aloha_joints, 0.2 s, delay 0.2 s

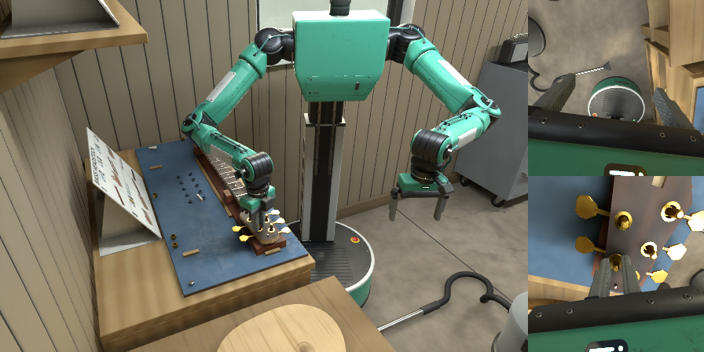R joints 41 41 -49 93 55 -95 167, 594 -292 84, 0 0 -100, -77 64 0, 16. L joints 68 21 -66 73 66 -98 45, 702 131 197, 0 0 -100, 0 -100 0, 110. Torso joints 791. Base. Camera 1524 -257 833, -85 -1 -52, 0 100 -2
[1.188, 0.374, -1.155, 1.266, 1.147, -1.704, 0.789, 1.00, 0.717, 0.720, -0.858, 1.623, 0.968, -1.652, 2.915, 0.15, 0.791, 0.000, 0.000, 0.000]

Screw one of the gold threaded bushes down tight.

[1.188, 0.374, -1.155, 1.265, 1.146, -1.704, 0.789, 1.00, 0.718, 0.718, -0.859, 1.622, 0.968, -1.652, 2.917, 0.28, 0.791, 0.000, 0.000, 0.000]
